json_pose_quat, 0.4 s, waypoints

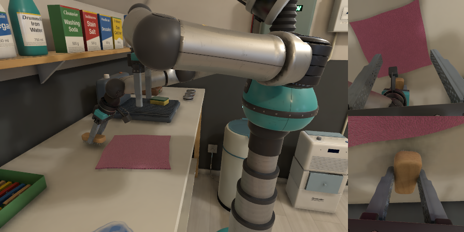R 619 23 33, 48 -1 -88, 13 99 5, 35. L 394 71 218, 0 0 -100, 0 100 0, 80. Camera 190 658 391, 17 -92 -35, -98 -19 1
{"right": {"position": [0.619, 0.023, 0.033], "rotation": [0.247, 0.069, 0.966, 0.011], "gripper": 0.035}, "left": {"position": [0.394, 0.071, 0.218], "rotation": [0.001, 0.000, -1.000, 0.001], "gripper": 0.080}}

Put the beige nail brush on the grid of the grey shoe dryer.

{"right": {"position": [0.605, 0.015, 0.083], "rotation": [0.245, 0.069, 0.967, 0.007], "gripper": 0.026}}
